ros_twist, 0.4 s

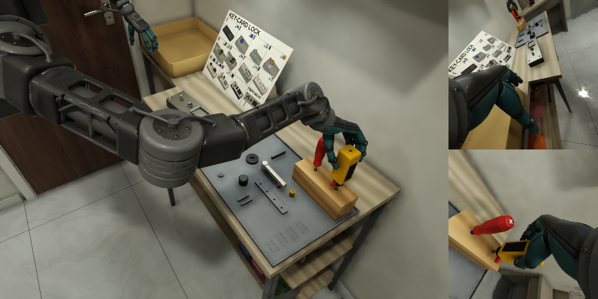R 649 -566 188, -1 -52 -86, 100 -1 0, 39, tips 15 17 125, 21 71 125, 4 71 125, -13 70 122. L 453 394 150, 0 0 -100, -42 91 0, 96, tips 15 12 123, 21 -106 124, 4 -106 125, -13 -107 122. Base. Camera 93 -871 783, 37 60 -71, 85 -53 -1

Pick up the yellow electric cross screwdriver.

right_twist: {linear: {x: -0.001, y: 0.000, z: 0.040}, angular: {x: 0.00, y: 0.00, z: 0.00}}
right_gripper: {position: 0.021}
right_thumb: {thumb_x: 0.007, thumb_y: 0.061, thumb_z: -0.026}
right_index: {index_x: -0.001, index_y: -0.038, index_z: -0.013}
right_middle: {middle_x: 0.000, middle_y: -0.022, middle_z: -0.007}
right_ring: {ring_x: 0.002, ring_y: -0.011, ring_z: -0.002}
left_twist: {linear: {x: 0.000, y: 0.000, z: 0.000}, angular: {x: 0.00, y: 0.00, z: 0.00}}
left_gripper: {position: 0.096}
left_thumb: {thumb_x: 0.000, thumb_y: 0.000, thumb_z: 0.000}
left_index: {index_x: 0.000, index_y: 0.000, index_z: 0.000}
left_middle: {middle_x: 0.000, middle_y: 0.000, middle_z: 0.000}
left_ring: {ring_x: 0.000, ring_y: 0.000, ring_z: 0.000}
cmd_vel: {linear: {x: 0.000, y: 0.000}, angular: {z: 0.000}}
